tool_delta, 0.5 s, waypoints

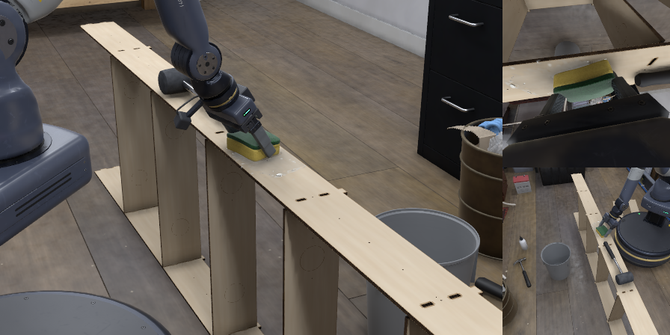R -4 566 1370, 43 84 33, -62 1 79, 81. Camera 1078, -1 41 91, 100 1 0

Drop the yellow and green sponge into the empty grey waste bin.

R498437502500500500499
